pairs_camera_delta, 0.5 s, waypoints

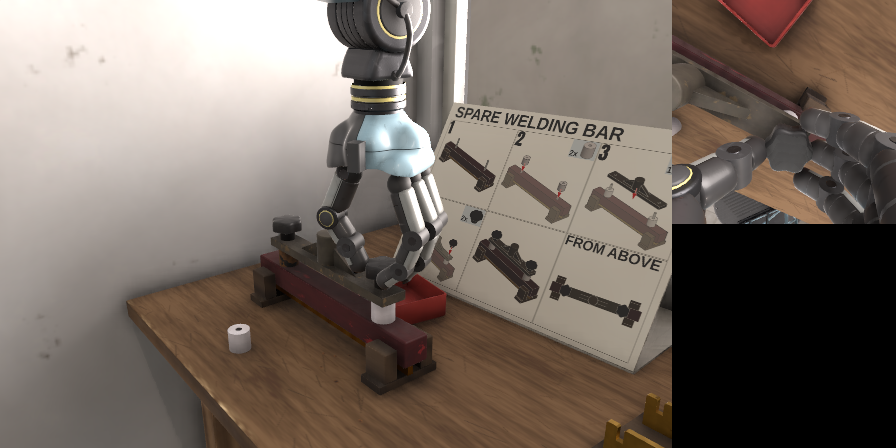R 51 42 731, 3 94 33, 89 13 -45, 34, tips 0 -26 174, 30 22 176, 0 32 178, -30 20 176. Camera 426, -3 -94 -33

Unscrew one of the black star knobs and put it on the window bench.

position x=+2 y=-1 z=+1 rotation rx=-1.5 ry=-53.3 rz=-18.6 grip=-15 thumb thumb_x=+0 thumb_y=+10 thumb_z=-3 index index_x=+0 index_y=-2 index_z=+0 middle middle_x=+0 middle_y=-15 middle_z=-3 ring ring_x=+0 ring_y=-1 ring_z=+0
